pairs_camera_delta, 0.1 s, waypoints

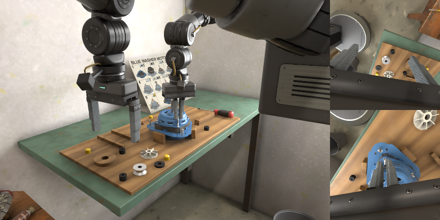R 49 20 904, 1 95 33, -97 9 -24, 8. L -116 48 567, 1 95 32, -84 -16 51, 110. Base. Camera 430, -1 -95 -32

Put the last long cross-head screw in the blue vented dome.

R: position x=+1 y=+9 z=+4 rotation rx=+0.0 ry=+0.2 rz=-0.3 grip=-3 | L: position x=+0 y=+0 z=+0 rotation rx=+0.7 ry=+0.1 rz=-0.2 | base forward=+0 left=+0 turn_left=+0.0
